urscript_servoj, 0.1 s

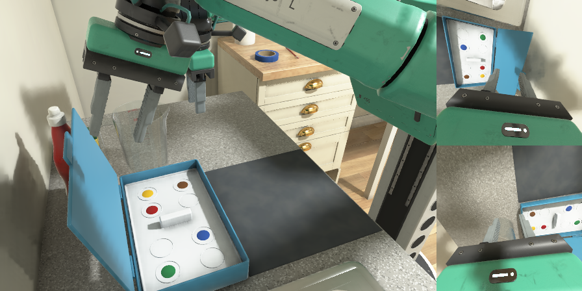R joints 99 32 -83 94 -82 101 -112, 605 -132 171, 1 -1 -100, 8 100 -1, 44. L joints 103 14 -79 59 78 -91 -51, 795 86 276, 40 -2 -92, 91 -9 40, 44. Torso joints 604. Base. Camera 825 454 485, -34 -75 -57, -90 43 -2
servoj([1.7266, 0.5576, -1.4547, 1.6367, -1.4384, 1.7590, -1.9588]) # right
rq_move(154) # right
servoj([1.8031, 0.2510, -1.3731, 1.0308, 1.3546, -1.5940, -0.8975]) # left
rq_move(153) # left
set_torso([0.604])
set_base([0.000, 0.000, 0.0000])

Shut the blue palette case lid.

servoj([1.7254, 0.6280, -1.4445, 1.7039, -1.4181, 1.7732, -1.9577]) # right
servoj([1.8057, 0.1411, -1.3891, 0.8634, 1.3353, -1.5403, -0.9495]) # left
set_torso([0.606])
set_base([0.000, 0.000, -0.0004])
